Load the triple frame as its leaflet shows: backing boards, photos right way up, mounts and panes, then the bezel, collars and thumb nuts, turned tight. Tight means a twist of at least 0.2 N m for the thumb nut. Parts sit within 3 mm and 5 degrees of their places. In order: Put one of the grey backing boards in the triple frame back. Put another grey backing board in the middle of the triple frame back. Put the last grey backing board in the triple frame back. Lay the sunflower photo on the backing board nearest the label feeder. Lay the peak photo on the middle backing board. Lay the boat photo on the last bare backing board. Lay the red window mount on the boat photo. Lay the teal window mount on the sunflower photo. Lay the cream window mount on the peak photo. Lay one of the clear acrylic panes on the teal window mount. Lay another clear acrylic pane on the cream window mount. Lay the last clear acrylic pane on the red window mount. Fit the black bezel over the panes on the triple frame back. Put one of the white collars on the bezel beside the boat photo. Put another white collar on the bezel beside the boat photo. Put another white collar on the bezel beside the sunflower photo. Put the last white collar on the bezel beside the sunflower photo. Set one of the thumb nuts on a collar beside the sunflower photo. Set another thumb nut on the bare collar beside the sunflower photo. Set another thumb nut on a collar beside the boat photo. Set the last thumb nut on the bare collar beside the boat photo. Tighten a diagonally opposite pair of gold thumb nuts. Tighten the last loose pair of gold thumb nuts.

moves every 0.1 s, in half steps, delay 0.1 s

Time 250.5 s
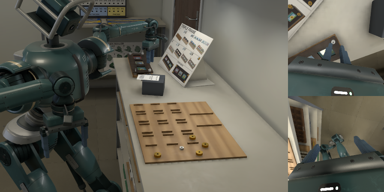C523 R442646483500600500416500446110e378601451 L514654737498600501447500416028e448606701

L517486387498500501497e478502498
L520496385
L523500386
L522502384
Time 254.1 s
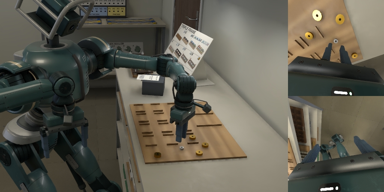C523 R442646483500600500416500446110e378602451 L540668538498600501447500415026e528619611

hold
hold
L504514500500500500503
L508526498
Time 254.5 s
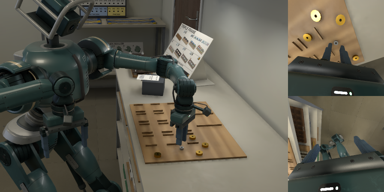C523 R442646483500600500416500446110e378602451 L540670538498600501447500416026e528620612

L508530498500500500495
L506522499
L502516499
L502510499
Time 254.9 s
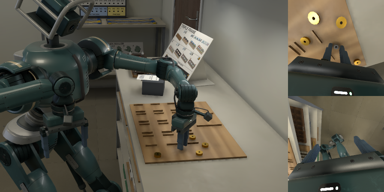C523 R442646483500600500416500446110e378602451 L542675538498600501447500415024e528622611

L500506500
L500502500
hold
L500500500500500500484
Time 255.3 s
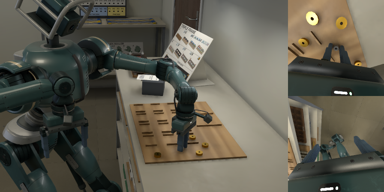C523 R442646483500600500416500446110e378602451 L542677538498600501447500415024e528623611

hold
hold
hold
hold
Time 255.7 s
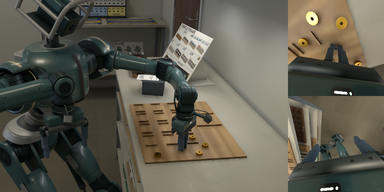C523 R442646483500600500416500446110e378602451 L542677538498600501447500416015e528623611

hold
L500468500
L499434503
L496408514
L493404529
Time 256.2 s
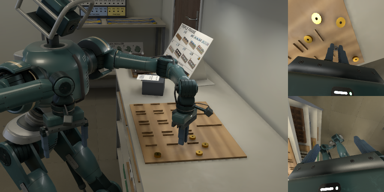C523 R442646483500600500416500446110e378602451 L542668538498600501447500415015e528620611

L491410550
L488424570
L487448591e500466589
L485470603e494468599
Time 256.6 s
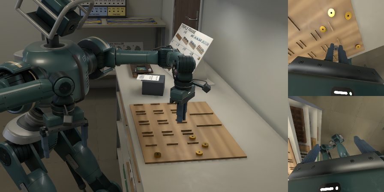C523 R442646483500600500416500446110e378602451 L539650550498600500446499416015e529612620

L484486610e486484610
L485494612
L486498614
L484500615
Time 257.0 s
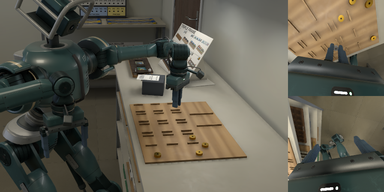C523 R442646483500600500416500446110e378602451 L537647573498600500447499415015e527608642

L484500615
L486498614
L485500612
L482500614
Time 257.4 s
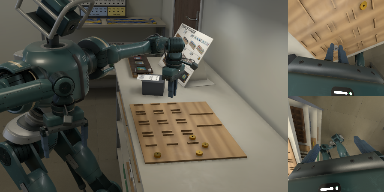C523 R442646483500600500416500446110e378602451 L534647597498600500447499415015e518610665

L483500613
L485498612
L485500612
L482502614
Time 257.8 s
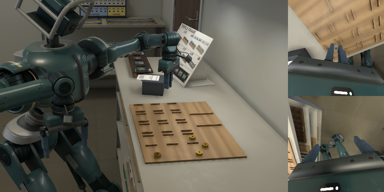C523 R442646483500600500416500446110e378602451 L531647621498600500446499416014e502612683

L478502612
L473500610
L472500608
L469502607e391488529
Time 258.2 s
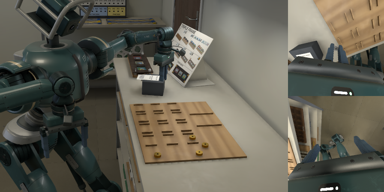C523 R442646483500600500416500446110e378602451 L526647644498600500446499416014e481613696

L465502605e387470522
L463500604e384452512
L461500605e389446500
L458500609e397462494
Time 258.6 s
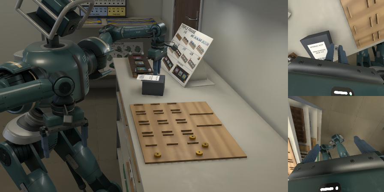C523 R442646483500600500416500446110e378602451 L519647666498600501447499416014e458608701

L459498606e414486492
L460498603e432504491
L461500605
L459502606
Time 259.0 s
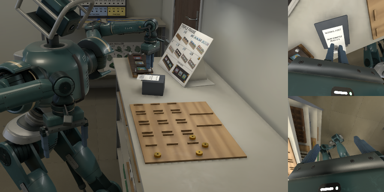C523 R442646483500600500416500446110e378602451 L511647689498600500447499415014e439603700

L460504608
L460504608
L462504607e479510495
L462502607502500499500
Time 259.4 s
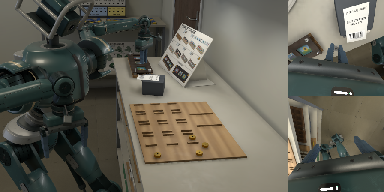C523 R442646483500600500416500446110e378602451 L503648711498600500447499416014e430604698

L460502603
L461504596
L468518581
L477534560
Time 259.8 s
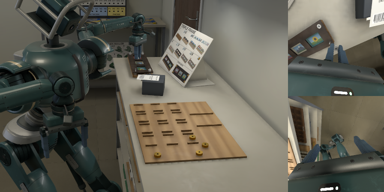C523 R442646483500600500416500446110e378602451 L495649733499600500447499415014e429605698

L487548539
L491554525e502528504
L496554514
L500548504
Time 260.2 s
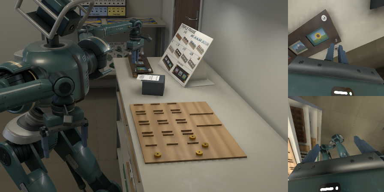C523 R442646483500600500416500446110e378602451 L492659740498600501446500416014e429608698

L500528500
L500510500
hold
hold
L508502494
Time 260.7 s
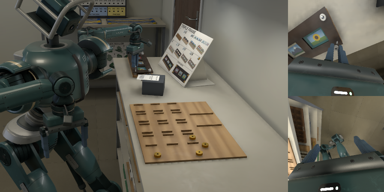C523 R442646483500600500416500446110e378602451 L492664741498600501447500416014e429611698

L514504488
L512506489
L504506495
L497506499
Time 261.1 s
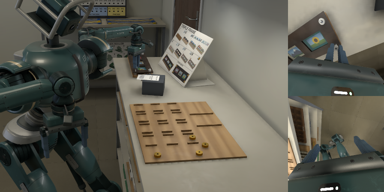C523 R442646483500600500416500446110e378602451 L494665739498600501447500416014e430611699

L497506499
L497506499
L498506501
L498506501
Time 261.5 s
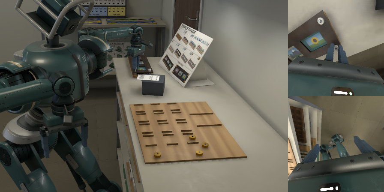C523 R442646483500600500416500446110e378602451 L494666739498600501447500416014e429612698

hold
L500500500
hold
L500502500
L500514500
L502524499500500500514
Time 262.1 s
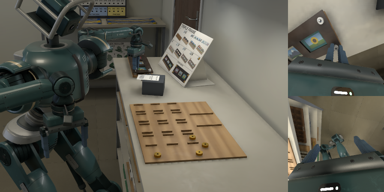C523 R442646483500600500416500446110e378602451 L493667739498600501447500415014e429612698

L503518501500500500510
hold
hold
L499496498
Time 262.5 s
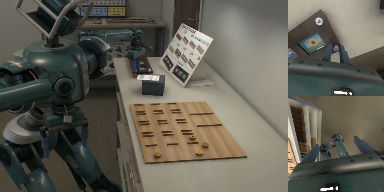C523 R442646483500600500416500446110e378602451 L494670739498600501447500415024e429613699

L499472498
L502442495e503482501
L508418477e499472498
L518412457500500500512e502470499
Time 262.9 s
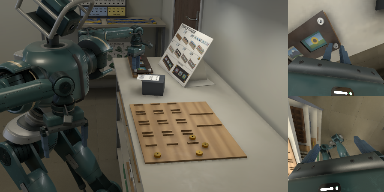C523 R442646483500600500416500446110e378602451 L494664739498600501447500415024e429611698

L527432431
L535460409
L538484398
L540494397498498501500
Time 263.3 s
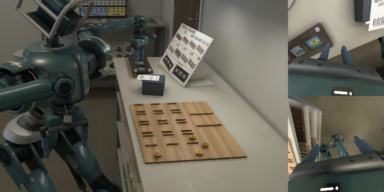C523 R442646483500600500416500446110e378602451 L499650725499600502447500415036e429606698

L540500397e519500506
L542502396e527504508
L540502397e532506510
L538500398499498498500
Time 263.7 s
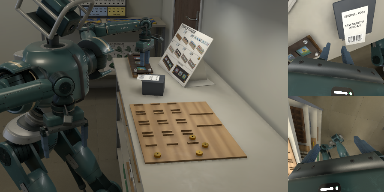C523 R442646483500600500416500446110e378602451 L507649703498600501447500415036e432605699

L540500397
L542502396498498501500
L540502397
L536500394e578504506
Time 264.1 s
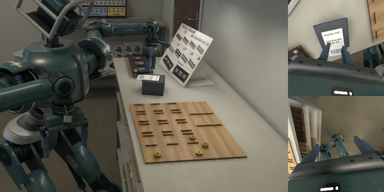C523 R442646483500600500416500446110e378602451 L515649682498600501449500414036e442604701

L535498395
L537498396499498498500
L537498396
L535498395
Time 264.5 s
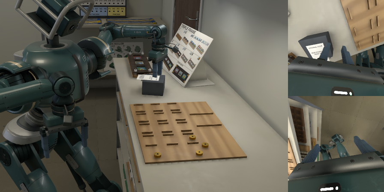C523 R442646483500600500416500446110e378602451 L522649660498600501449500414036e460604701

L533498396
L532500394500498500500
L535500391
L534498386
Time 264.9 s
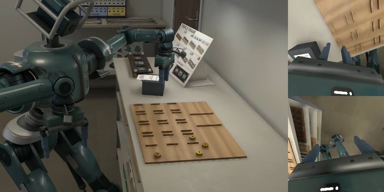C523 R442646483500600500416500446110e378602451 L529649638498600501450500413036e483608695

L532498385
L527498386e602528416
L525500389498498501500e588522410
L526498391e577510407
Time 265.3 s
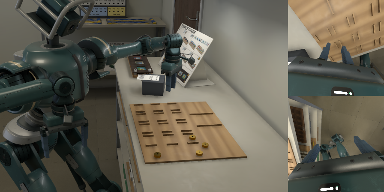C523 R442646483500600500416500446110e378602451 L535649614498600501450500413036e507616679

L526502391e564494411
L526502391499500498500e554474414
L528502395499498498500e547472414
Re498500501 L531502397e540480409
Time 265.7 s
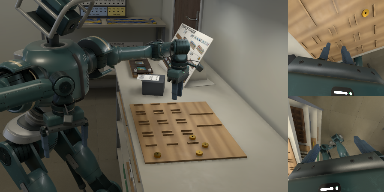C523 R442646483500600500416500446110e378601451 L540649591498600501451500413036e521615659

L532500394e531474406
L530500395e525476403
L532498394499498498500
L533504396
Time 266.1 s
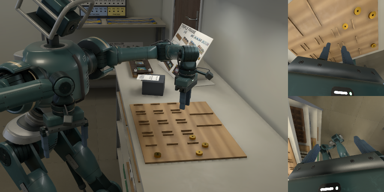C523 R442646483500600500416500446110e378601451 L546648568498600501452500412036e528610639

L535504395
L533506396
L529518398
L526538404499498498500
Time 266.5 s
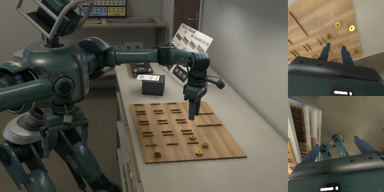C523 R442646483500600500416500446110e378601451 L552649546498600501453500412036e529608615

L521570425
L516592449
L509588475
L504568491
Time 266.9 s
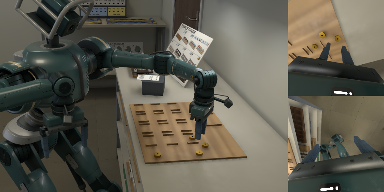C523 R442646483500600500416500446110e378601451 L556662530498600502454500411036e524613597

L504538500
hold
hold
hold
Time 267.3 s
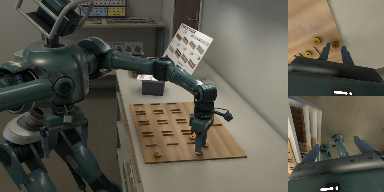C523 R442646483500600500416500446110e378601451 L557671529498600501454500411036e524617596

L499522503498502501503
L497542504
L500538504500502500496
L501516502
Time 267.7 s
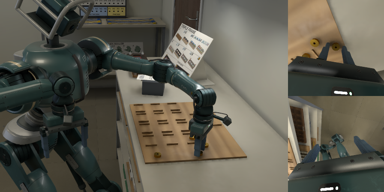C523 R442646483500600500416500446110e378601451 L556676529498600500453499412039e524619597

L500504500
hold
L500500500500498500481
hold
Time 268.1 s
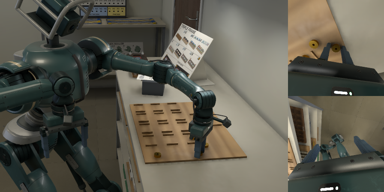C523 R442646483500600500416500446110e378601451 L557677529498600500453500412030e524620597

L500500500500500500500
hold
hold
hold
L500468500
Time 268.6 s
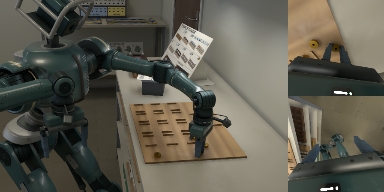C523 R442646483500600500416500446110e378601451 L557677529498600500453500412025e524620597

L498434501
L496406509
L489400522
L487406548
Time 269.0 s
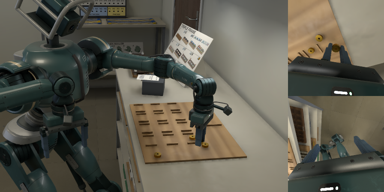C523 R442646483500600500416500446110e378601451 L556663530499600500453500412025e525615598

L482420573
L478448591
L474472600
L473490607
